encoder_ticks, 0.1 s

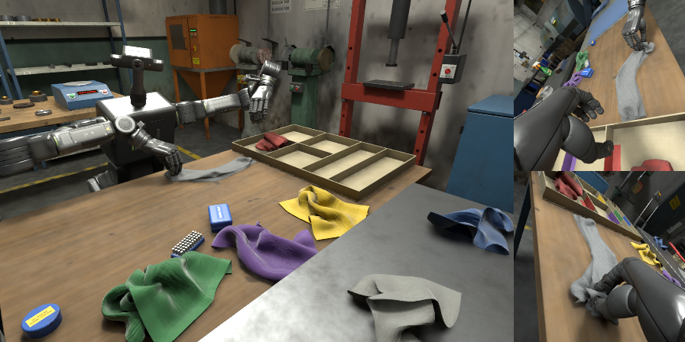R joints 122 53 -87 139 68 -56 50, 444 -55 822, 14 16 -98, 67 72 21, 1, tips 15 39 125, 22 54 127, 4 55 127, -13 47 122, -27 49 110. L joints 123 69 -69 92 124 -83 -39, 529 298 953, 14 -13 -98, -34 93 -17, 46, tips 14 -16 124, 21 -77 125, 4 -77 125, -12 -78 122, -28 -80 109. Torso joints 80. Base. Camera 1356 -553 1272, -64 65 -42, 72 70 -2
3431,2647,1057,3626,2826,1408,2613,1,15,39,125,22,54,127,4,55,127,-13,47,122,-27,49,110,3445,2827,1258,3098,3456,1109,1608,46,14,-16,124,21,-77,125,4,-77,125,-12,-78,122,-28,-80,109,80,0,0,2048

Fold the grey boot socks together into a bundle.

3458,2613,1067,3583,2894,1385,2580,0,19,72,109,19,33,118,5,43,121,-13,47,122,-27,50,109,3445,2829,1259,3099,3457,1109,1608,46,15,-17,124,21,-77,125,4,-77,125,-12,-77,122,-28,-79,109,81,0,0,2048
